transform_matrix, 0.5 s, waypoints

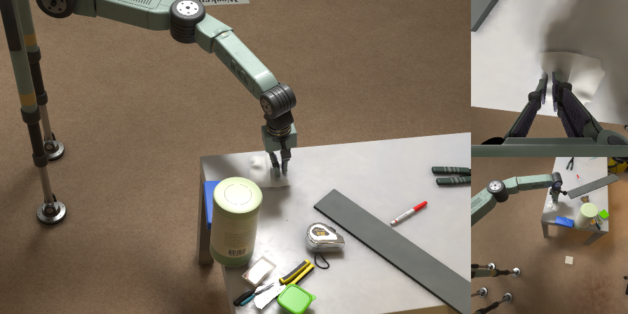R 771 -461 473, 15 1 -99, -99 1 -15, 10. Camera 310 -1668 1800, 19 68 -71, 98 -19 7
matrix: -0.006 -0.989 0.147 0.771 -1.000 0.007 0.006 -0.461 -0.006 -0.147 -0.989 0.473; gripper: 0.010

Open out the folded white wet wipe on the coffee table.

matrix: -0.006 -0.988 0.154 0.773 -1.000 0.006 0.002 -0.461 -0.003 -0.154 -0.988 0.473; gripper: 0.022
